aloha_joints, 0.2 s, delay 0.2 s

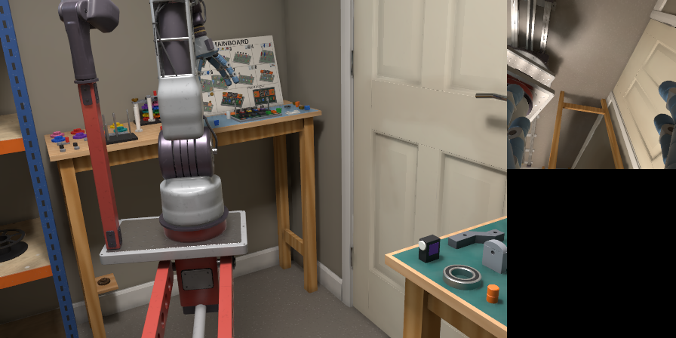R joints 0 -4 112 -14 80 52, 665 -61 1047, -14 -25 -96, 67 -73 9, 126, tips 19 -74 146, 18 74 146, -18 74 146, -18 -74 146. Torso joints 262. Base. Camera -819 -138 1272, 95 -2 -32, -4 -100 -6
[-0.002, -0.062, 1.956, -0.251, 1.401, 0.904, 1.00, 0.019, -0.074, 0.146, 0.018, 0.074, 0.146, -0.018, 0.074, 0.146, -0.018, -0.074, 0.146, 0.262, 0.000, 0.000, 0.000]

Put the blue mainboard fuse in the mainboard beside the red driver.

[-0.003, -0.062, 1.955, -0.252, 1.402, 0.905, 1.00, 0.019, -0.074, 0.146, 0.018, 0.074, 0.146, -0.018, 0.074, 0.146, -0.018, -0.074, 0.146, 0.262, 0.104, 0.045, -0.064]
